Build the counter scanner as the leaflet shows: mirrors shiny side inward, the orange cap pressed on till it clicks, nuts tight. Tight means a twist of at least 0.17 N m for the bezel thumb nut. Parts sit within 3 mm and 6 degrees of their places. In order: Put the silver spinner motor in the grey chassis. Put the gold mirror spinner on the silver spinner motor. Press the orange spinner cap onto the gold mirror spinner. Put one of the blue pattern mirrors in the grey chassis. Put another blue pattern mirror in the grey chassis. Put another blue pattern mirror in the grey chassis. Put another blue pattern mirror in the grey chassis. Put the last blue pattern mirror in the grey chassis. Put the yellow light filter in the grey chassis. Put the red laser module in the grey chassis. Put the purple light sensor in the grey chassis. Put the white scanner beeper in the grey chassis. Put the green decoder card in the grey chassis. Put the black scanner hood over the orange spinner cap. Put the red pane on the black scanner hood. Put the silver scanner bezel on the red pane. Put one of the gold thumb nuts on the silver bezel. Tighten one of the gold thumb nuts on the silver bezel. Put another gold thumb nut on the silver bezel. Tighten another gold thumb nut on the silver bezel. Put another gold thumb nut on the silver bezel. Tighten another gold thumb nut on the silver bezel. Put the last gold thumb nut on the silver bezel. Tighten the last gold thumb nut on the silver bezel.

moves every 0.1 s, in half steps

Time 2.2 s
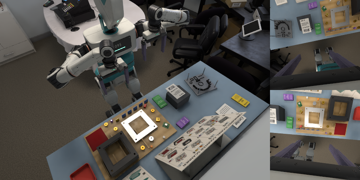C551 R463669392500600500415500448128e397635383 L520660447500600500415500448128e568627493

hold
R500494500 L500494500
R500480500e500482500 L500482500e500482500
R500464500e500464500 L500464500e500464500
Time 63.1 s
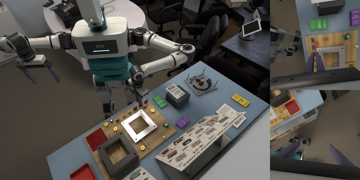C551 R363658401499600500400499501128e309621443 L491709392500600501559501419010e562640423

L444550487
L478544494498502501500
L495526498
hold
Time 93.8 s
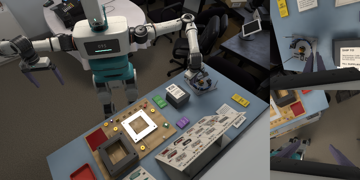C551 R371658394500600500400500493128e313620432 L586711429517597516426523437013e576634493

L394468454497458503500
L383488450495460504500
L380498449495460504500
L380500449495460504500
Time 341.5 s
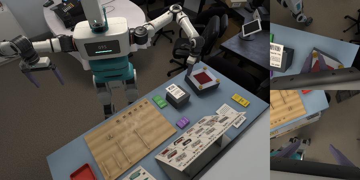C551 R371658394500600500400500493128e314622432 L586712452500600500554500584022e562632522

L500500500500616500500e501508502
L500500500500616500500
L500500500500616500500e499502503
L500500500500616500500
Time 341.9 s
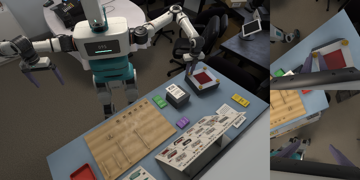C551 R371658394500600500400500493128e314621432 L586712452500600500600500501022e562632522

L500500500500616500500e499506503
L500500500500616500500
L500500500500616500500e499502503
L500500500500616500500
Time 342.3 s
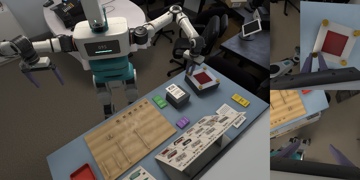C551 R371658394500600500400500493128e314622432 L586712452500600500564500424022e562633523

L500500500500616500500e499504503
L500500500500616500500
L500500500500616500500e499504503
L500500500500616500500
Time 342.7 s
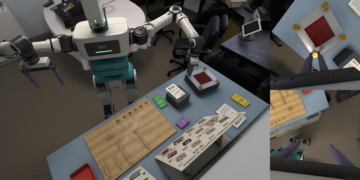C551 R371658394500600500400500493128e314622432 L586712452500600500482500402022e562633523

L500500500500616500500e500504500
L500500500500616500500
L500500500500608500500e500504500
L500500500500566500500
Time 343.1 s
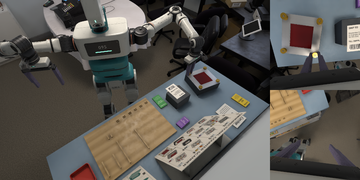C551 R371658394500600500400500493128e314622431 L586712452500600500420500440022e562634523

L500500500500522500500
L500500500500504500500
hold
hold
L500500500500498500514
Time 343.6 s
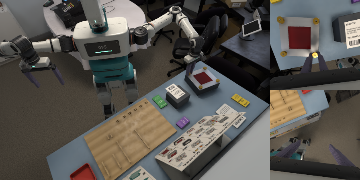C551 R371658394500600500400500493128e314622431 L586712452500600500414500448022e562634523

L500500500500492500507
L500500500500472500500
L500500500500448500500e501500497
L500500500500420500500
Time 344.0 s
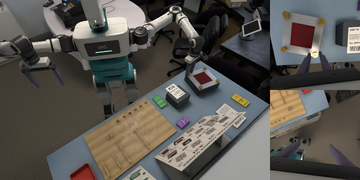C551 R371658394500600500400500493128e314622431 L586712452500600500427500431033e562634523

L500500500500396500500e502504499
L500500500500386500500
L500500500500386500500
L500500500500386500500e500502500
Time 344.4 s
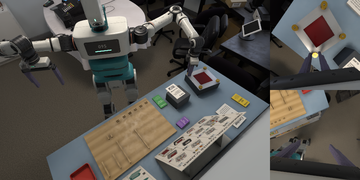C551 R371658394500600500400500493128e314621432 L586712452500600500501500400029e562633523

L500500500498384501500
L500500500498384501500
L500500500500384500500e500500500
L499500498500384500500
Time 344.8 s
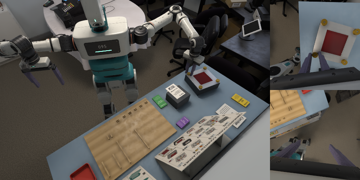C551 R371658394500600500400500493128e314621432 L586712452500600500577500437029e562633523

L500500500500384500500
L500500500500384500500e500500500
L500500500500384500500
L500500500500386500500
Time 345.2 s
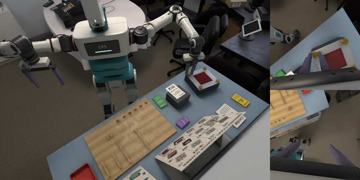C551 R371658394500600500400500493128e314621432 L586712452500600500598500519029e562633523

L500500500500386500500e500498500
L500500500500384500500
L500500500500384500500e500498500
L500500500500384500500
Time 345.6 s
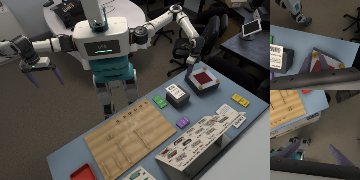C551 R371658394500600500400500493128e314621432 L586712452500600500548500588029e562632522

L500500500500384500500e500500500
L501500502500386500500
L500500500500386500500e500500500
L500500500500384500500
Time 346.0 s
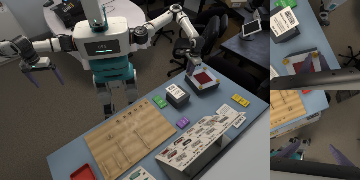C551 R371658394500600500400500493128e314621432 L586712452500600500464500593029e562631523

L500500500500384500500
L500500500502384499500e501496497
L500500500500392500500
L500500500500434500500
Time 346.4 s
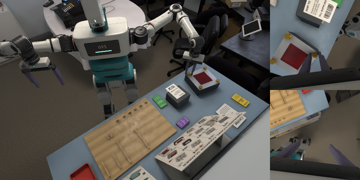C551 R371658394500600500400500493128e314621432 L586712452500600500406500533029e562630522

L500498500501478502500
hold
L500500500500500500500
hold
